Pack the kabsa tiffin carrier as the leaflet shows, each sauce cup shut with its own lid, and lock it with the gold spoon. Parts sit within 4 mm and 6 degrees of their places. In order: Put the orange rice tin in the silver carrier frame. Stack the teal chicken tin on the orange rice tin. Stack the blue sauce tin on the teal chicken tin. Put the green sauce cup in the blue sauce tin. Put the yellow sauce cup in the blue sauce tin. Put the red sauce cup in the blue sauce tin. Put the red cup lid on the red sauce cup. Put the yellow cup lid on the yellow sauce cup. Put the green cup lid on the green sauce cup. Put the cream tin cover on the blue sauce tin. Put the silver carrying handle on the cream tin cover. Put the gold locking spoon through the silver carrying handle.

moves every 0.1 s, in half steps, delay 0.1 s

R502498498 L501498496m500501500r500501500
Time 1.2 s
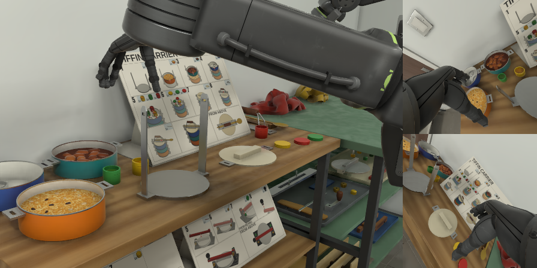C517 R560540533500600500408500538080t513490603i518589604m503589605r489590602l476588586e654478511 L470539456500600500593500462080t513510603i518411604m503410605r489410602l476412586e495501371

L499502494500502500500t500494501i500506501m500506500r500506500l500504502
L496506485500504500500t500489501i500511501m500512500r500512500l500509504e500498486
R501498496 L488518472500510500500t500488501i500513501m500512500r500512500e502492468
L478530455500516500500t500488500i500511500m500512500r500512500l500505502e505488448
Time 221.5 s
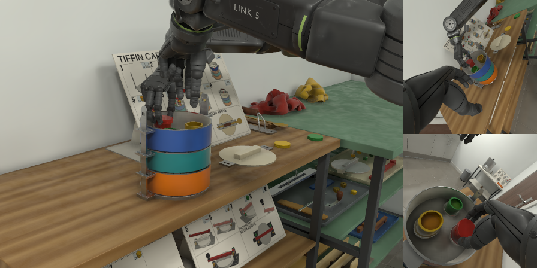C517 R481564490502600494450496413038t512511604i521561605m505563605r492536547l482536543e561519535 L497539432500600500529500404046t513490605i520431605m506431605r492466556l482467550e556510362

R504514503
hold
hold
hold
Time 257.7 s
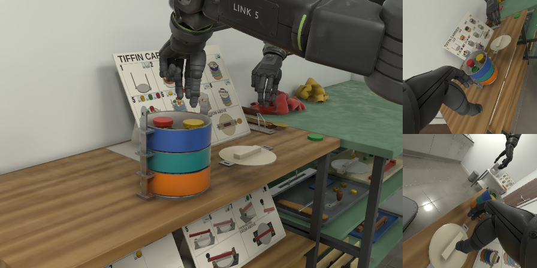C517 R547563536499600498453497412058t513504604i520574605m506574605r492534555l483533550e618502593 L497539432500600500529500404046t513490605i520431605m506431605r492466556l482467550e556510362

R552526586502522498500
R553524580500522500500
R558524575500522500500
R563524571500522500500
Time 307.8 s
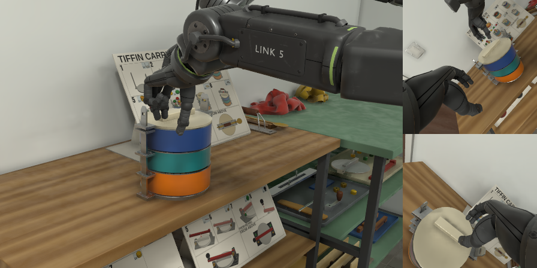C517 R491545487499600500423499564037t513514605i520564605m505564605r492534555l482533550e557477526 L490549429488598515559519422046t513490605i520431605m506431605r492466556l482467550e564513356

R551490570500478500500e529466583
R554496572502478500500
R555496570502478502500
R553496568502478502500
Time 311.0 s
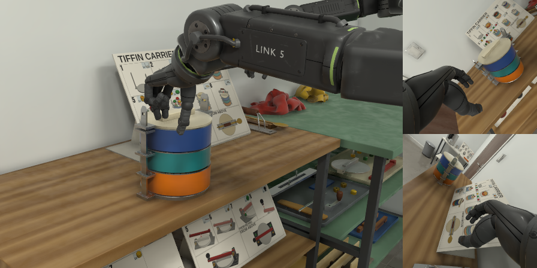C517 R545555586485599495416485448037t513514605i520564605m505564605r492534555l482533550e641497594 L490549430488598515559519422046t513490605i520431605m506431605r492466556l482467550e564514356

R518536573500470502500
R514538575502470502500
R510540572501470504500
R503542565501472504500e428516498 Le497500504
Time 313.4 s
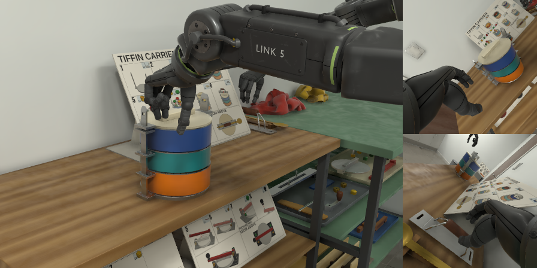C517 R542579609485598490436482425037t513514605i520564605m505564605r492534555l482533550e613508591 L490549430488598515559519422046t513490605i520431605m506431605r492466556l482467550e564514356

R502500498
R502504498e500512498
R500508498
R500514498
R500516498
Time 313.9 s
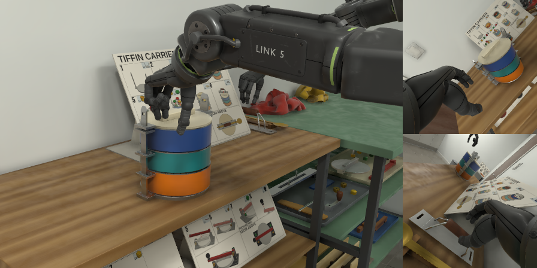C517 R542580609485598490436482425037t513514605i520564605m505564605r492534555l482533550e614510591 L490549430488598515559519422046t513490605i520431605m506431605r492466556l482467550e564514356

R500516498
R501516496e491520493
R499516496
R499518496
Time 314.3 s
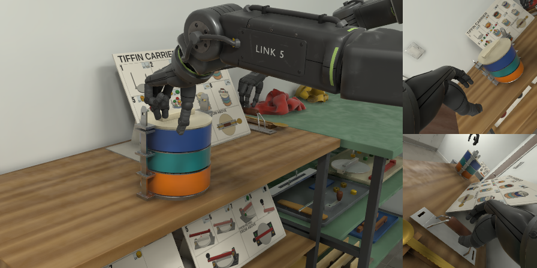C517 R542582609485598490436482425037t513514605i520564605m505564605r492534555l482533550e612512590 L490549430488598515559519422046t513490605i520431605m506431605r492466556l482467550e564514356

R498518498
R498518498
R500516498e489522490
R500512498
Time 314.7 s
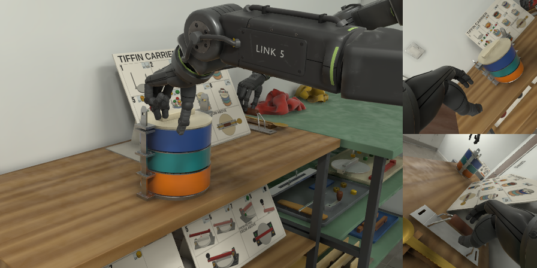C517 R541586609485598490436482425037t513514605i520564605m505564605r492534555l482533550e610515588 L490549430488598515559519422046t513490605i520431605m506431605r492466556l482467550e564514356

R503508496
hold
hold
hold
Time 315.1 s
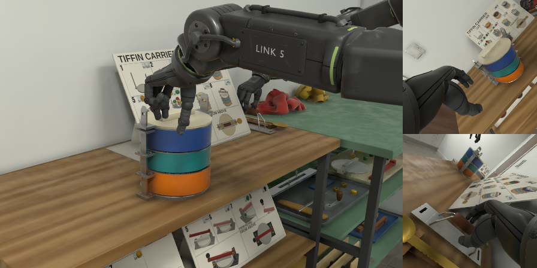C517 R541588609485598490436482425037t513514605i520564605m505564605r492534555l482533550e610517588 L490549430488598515559519422046t513490605i520431605m506431605r492466556l482467550e564514356

Rt500503500i500498500m500497500
Rt500505500i500495500m500495500
Rt500506500m500495500
Rt500506500i500496501m500495500
Rt500505500i500496501m500495500
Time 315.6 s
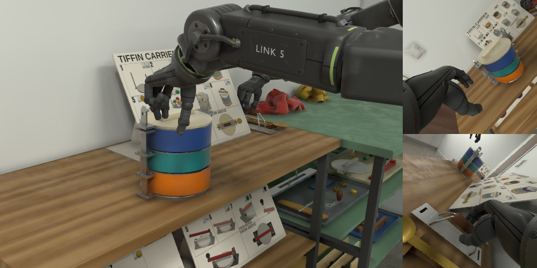C517 R541588609485598490436482425030t513517605i520561605m505560605r492534555l482533550e610517588 L490549430488598515559519422046t513490605i520431605m506431605r492466556l482467550e564514356

Rt500506500i500495500m500495500
Rt500505500i500492500m500494500
Rt500506499i500493499m500499499
Rt500508498i499496499m500496499
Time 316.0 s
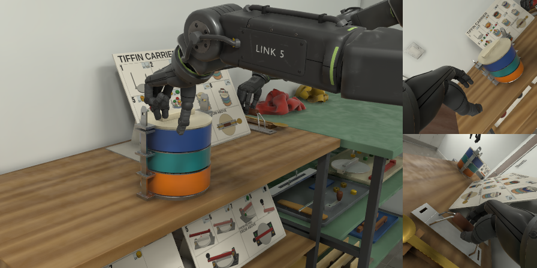C517 R541588609485598490436482425018t513524605i520555606m505555606r492534555l482533550e610517588 L490549430488598515559519422046t513490605i520431605m506431605r492466556l482467550e564514356

Rt502522491i498490496m499490495r500500498l500500498
Rt504534483i497484493m499484492
Rt505536481i497481492m499482491r500500498l501500498
Ri497481492m499482491r500500498l501500498
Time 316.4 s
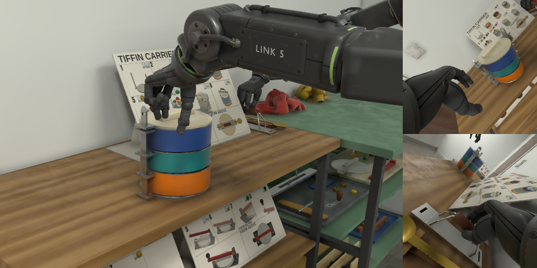C517 R541588609485598490436482425013t513527604i520553605m505553605r492534553l482533548e610517588 L490549430488598515559519422046t513490605i520431605m506431605r492466556l482467550e564514356

Rr500500498
Rr500500498l500500498
Rt503533482i498480491r500500498l500500498
hold
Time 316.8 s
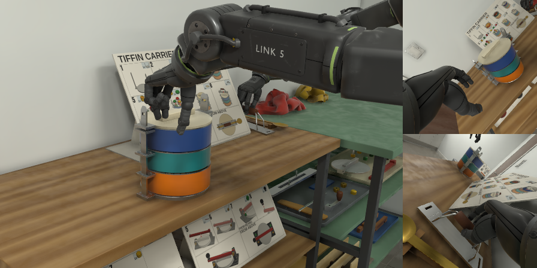C517 R541588609485598490436482425011t514528604i518553605m499551604r492534551l483533546e610517588 L490549430488598515559519422046t513490605i520431605m506431605r492466556l482467550e564514356

Rt502533482r500500498l500500498
R502496498
R502494500t500532483i503478491r500500498l500501498
R502490500e502504498
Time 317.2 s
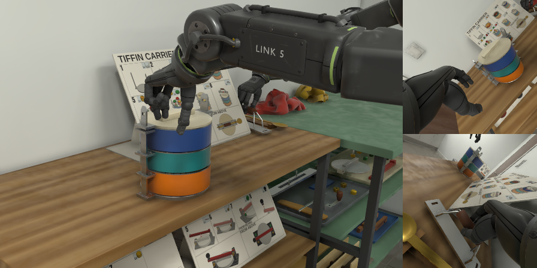C517 R541588609485598490436482425010t515529603i513554605m500550604r492534549l482533544e610517588 L490549430488598515559519422046t513490605i520431605m506431605r492466556l482467550e564514356

R502486500t498531484r500501499
R504482499
R504478499t497531483r499501499l500501500
R505476497
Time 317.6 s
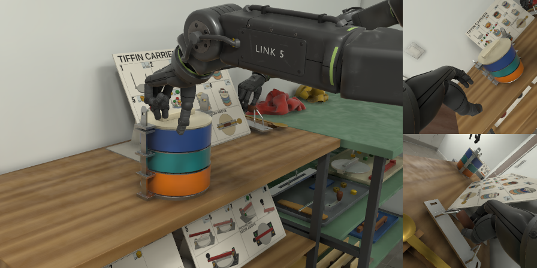C517 R541586609485598490436482425010t514529603i514553605m500550604r492535548l482534543e611517588 L490549430488598515559519422046t513490605i520431605m506431605r492466556l482467550e564514356

R505476497
R504476499t497531484m505484492r500501499
R504476499
R504478499t496531483
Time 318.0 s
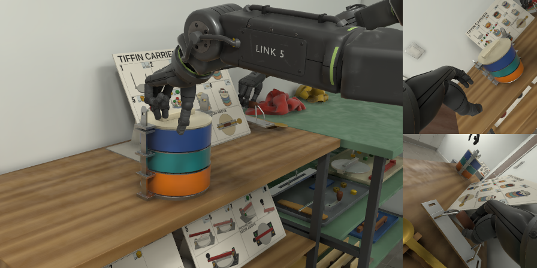C517 R542583609485598490436483425010t512529603i514553605m499551604r491536547l482535543e613515589 L490549430488598515559519422046t513490605i520431605m506431605r492466556l482467550e564514356

R502480498
R502484498
R502488498t501520490i501487494m503492496
Rt502518491i501491496m503491495
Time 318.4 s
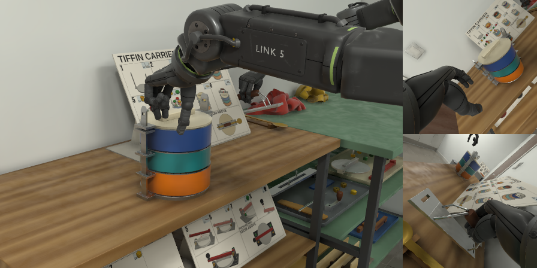C517 R542580609485598490436482425000t507539599i516542601m501544602r492536547l482535543e615513590 L490549430488598515559519422046t513490605i520431605m506431605r492466556l482467550e564514356

R502494498t502518491i500493498
Rt501519490i499498501m499487493
Ri500495499
Ri499494497m498485492
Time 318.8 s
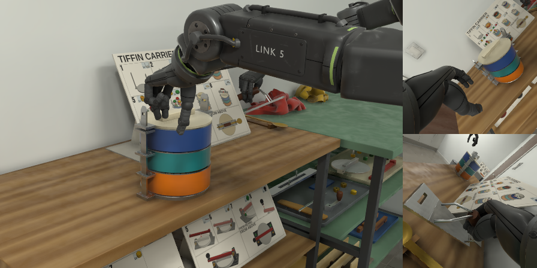C517 R542579609485598490436482425000t508542599i518539602m505547604r492536547l482535543e615513590 L490549430488598515559519422046t513490605i520431605m506431605r492466556l482467550e564514356

Rt502519490
Ri498496498m501484491
hold
Rt502519489m500483490
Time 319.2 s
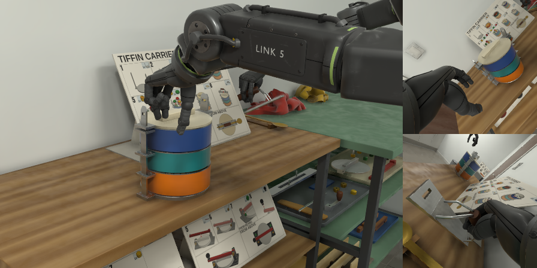C517 R542579609485598490436482425000t509542600i518538601m504546604r492536547l482535543e615513590 L490549430488598515559519422046t513490605i520431605m506431605r492466556l482467550e564514356

Ri498494497m499483489
Ri499493497
Rm499482488
R505496497502502500500t503519489i499492496m499484491
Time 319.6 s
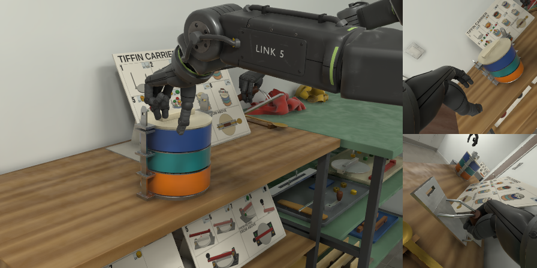C517 R542579609485598490436482425000t509542600i519538601m505546604r492536547l482535543e615513590 L490549430488598515559519422046t513490605i520431605m506431605r492466556l482467550e564514356

R505496495504502503500t502520488i498498499m498483490
R507496495503504505500i498500500
R507496493505504507500i498498499m499483489
R509496495507504507500t502519489i498494498
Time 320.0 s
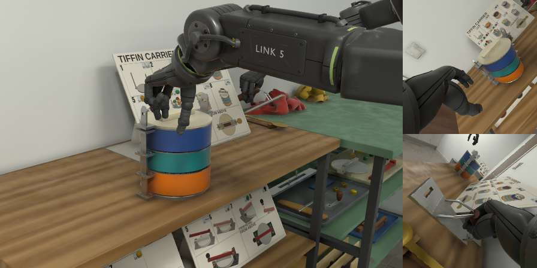C517 R542580609483598492435483426000t510543600i519539602m506546604r492536547l482535543e617512591 L490549430488598515559519422046t513490605i520431605m506431605r492466556l482467550e564514356

R509496493507506509500i498493496
R509496493507506509500t503519489m499482488
R509496491507506511500i499492496
R511498491509506509500t504520488i500490495m499484490
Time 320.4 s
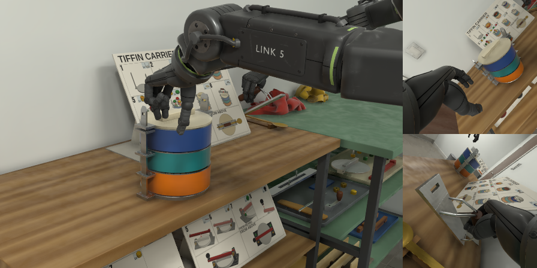C517 R543579608478598497434483427000t508542600i516538601m504546604r492536547l482535543e623511592 L490549430488598515559519422046t513490605i520431605m506431605r492466556l482467550e564514356

R511498491509508509500m500483489
R511498491509508509500i500491495
R511498491509508509500i499494497
R512498490507506511500t504520489i499496498
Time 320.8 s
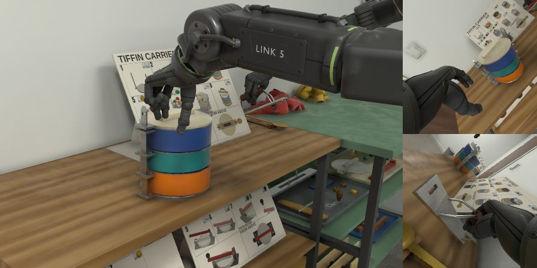C517 R545580607473596503431483429000t509542600i518536601m504546604r492536547l482535543e628508593 L490549430488598515559519422046t513490605i520431605m506431605r492466556l482467550e564514356

R512502490507506511500i499497499m499482489
R510504489509506511500i499498499
R510506489509506509500i499495497m499482488
R510504489509506509500t504520488m498481487
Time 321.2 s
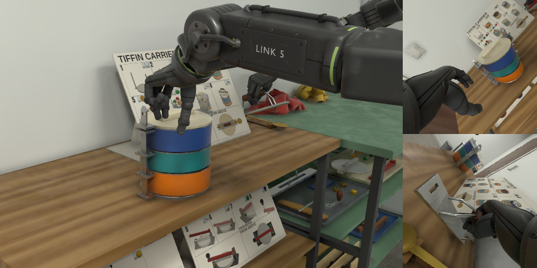C517 R546580606467594509430482431000t510543601i518538602m505546604r492536547l482535543e633506593 L490549430488598515559519422046t513490605i520431605m506431605r492466556l482467550e564514356

R510506487509504509500i499495498
R510508487511504510500
R512510488511504510500
R512512488511504508500i498497499m498480487
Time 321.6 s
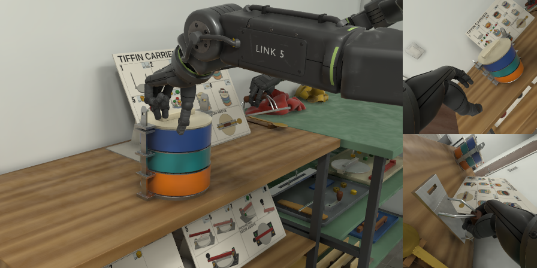C517 R547582605463591515429482432000t511543601i519537602m505545604r492536547l482535543e636505594 L490549430488598515559519422046t513490605i520431605m506431605r492466556l482467550e564514356

R510514485511504508500m498480486
R510514485511504508500
R510514485511504510500t504520489i498494497
R510514485511504510500
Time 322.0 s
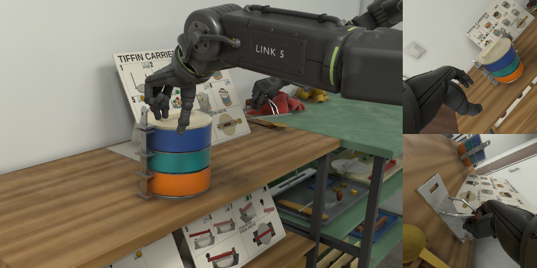C517 R548584603459589522428483433000t511542601i518538603m505545604r492536547l482535543e638505593 L490549430488598515559519422046t513490605i520431605m506431605r492466556l482467550e564514356

R510514487509504509500i499493497
R510512489511504510500i499493496m499480485
R510512489509504509500i499494497
R510510489509504509500i498496498
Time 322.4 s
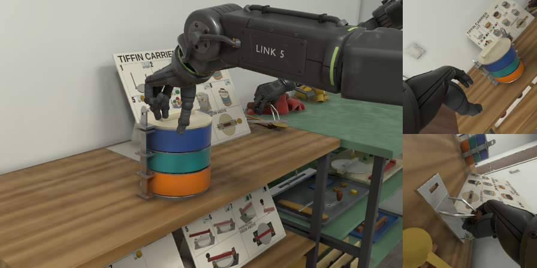C517 R549587601455585528427483433000t511543601i519537602m505544604r492536547l482535543e642509592 L490549430488598515559519422046t513490605i520431605m506431605r492466556l482467550e564514356

R510510489507504507500
R509508493507504505500
R507504495i498494497
R505502497504502503500m499480485e511516493
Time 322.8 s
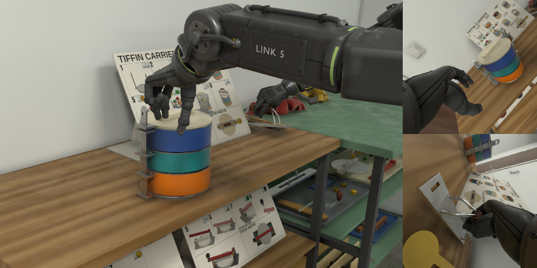C517 R550589600452582533427483434000t511543601i518538603m504544603r492536547l482535543e646513591 L490549430488598515559519422046t513490605i520431605m506431605r492466556l482467550e564514356

R503498496502500502500t504519489
Ri499493497
hold
Rm499480484
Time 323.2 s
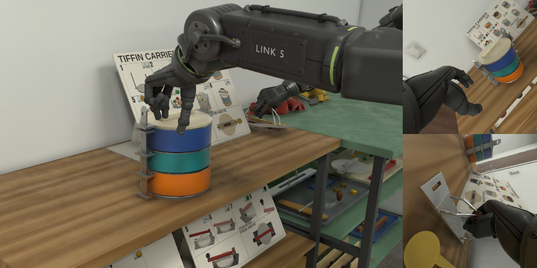C517 R550589600452581534427483434000t511542601i518538603m505544603r492536547l482535543e647515590 L490549430488598515559519422046t513490605i520431605m506431605r492466556l482467550e564514356

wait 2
R504498499
R504500499502500500500
R504502499504500501500
R504504499506500501500
R502506498506500503500
